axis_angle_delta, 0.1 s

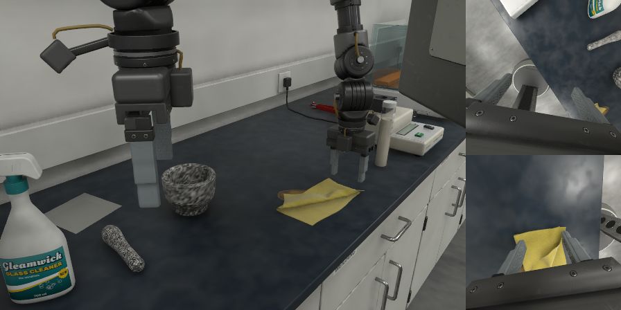R 45 -558 848, -2 2 -100, -71 70 3, 66. L 453 -60 1107, 0 0 -100, 0 -100 0, 110. Camera 381 339 1293, -3 -92 -39, -100 4 -1

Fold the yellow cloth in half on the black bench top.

right position: 3.5 0.0 2.5; rotation: -0.03 -0.02 -1.00 13.0; gripper: 5.4
left position: 0.0 0.1 0.0; rotation: -0.95 0.17 0.26 0.1
